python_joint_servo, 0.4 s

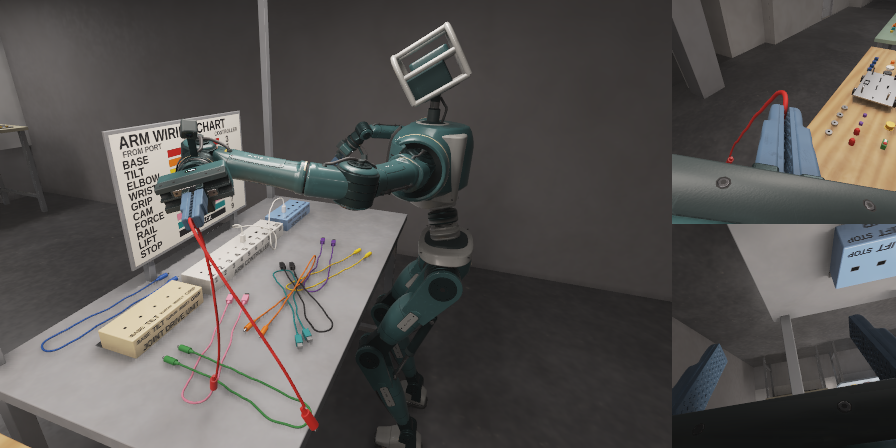R joints 50 84 -47 129 60 -66 48, 462 -345 207, 64 0 -77, 0 100 0, 110. L joints 112 77 -103 60 10 -107 -112, 298 805 398, -53 82 -21, 84 48 -25, 3. Torso joints 405. Base. Camera -38 1204 598, 27 -88 -39, -95 -31 3
right.servo_j([0.877, 1.460, -0.822, 2.243, 1.051, -1.159, 0.840])
right.gripper.move(0.110)
left.servo_j([1.959, 1.344, -1.796, 1.048, 0.169, -1.873, -1.948])
left.gripper.move(0.003)
torso.move(0.405)
base.move(0.000, 0.000, 0.000)

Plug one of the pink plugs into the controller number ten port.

right.servo_j([0.877, 1.461, -0.822, 2.244, 1.051, -1.159, 0.840])
left.servo_j([2.007, 1.315, -1.828, 1.010, -0.082, -1.841, -2.069])
left.gripper.move(0.000)
